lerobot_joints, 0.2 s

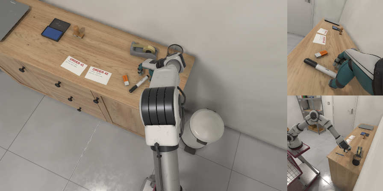R joints 56 54 -24 84 76 55 -97, 610 -702 27, 8 20 -98, 93 -36 0, 47, tips 15 16 124, 24 78 125, 6 78 125, -10 40 66. Camera 448 -232 947, 13 -37 -92, -92 -39 3
{"j1.pos": 56.3, "j2.pos": 54.2, "j3.pos": -23.6, "j4.pos": 84.2, "j5.pos": 76.4, "j6.pos": 54.5, "j7.pos": -97.1, "grip.pos": 49, "thumb_x.pos": 15.2, "thumb_y.pos": 16.0, "thumb_z.pos": 124.1, "index_x.pos": 23.6, "index_y.pos": 77.5, "index_z.pos": 125.2, "middle_x.pos": 6.0, "middle_y.pos": 77.6, "middle_z.pos": 125.0, "ring_x.pos": -10.1, "ring_y.pos": 40.3, "ring_z.pos": 66.1}

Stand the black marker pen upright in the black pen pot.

{"j1.pos": 56.4, "j2.pos": 54.4, "j3.pos": -23.6, "j4.pos": 84.2, "j5.pos": 76.5, "j6.pos": 54.5, "j7.pos": -97.2, "grip.pos": 49, "thumb_x.pos": 15.3, "thumb_y.pos": 15.8, "thumb_z.pos": 124.1, "index_x.pos": 23.6, "index_y.pos": 77.3, "index_z.pos": 125.2, "middle_x.pos": 6.0, "middle_y.pos": 77.7, "middle_z.pos": 124.9, "ring_x.pos": -10.1, "ring_y.pos": 39.7, "ring_z.pos": 65.4}
